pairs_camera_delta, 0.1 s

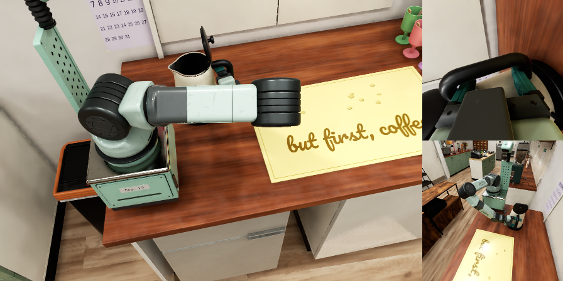R 26 -222 1160, -28 -58 76, 19 75 64, 82. Camera 1819, -9 -59 -80

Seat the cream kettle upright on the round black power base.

position x=+0 y=+3 z=+2 rotation rx=-0.4 ry=-0.3 rz=+0.2 grip=-40
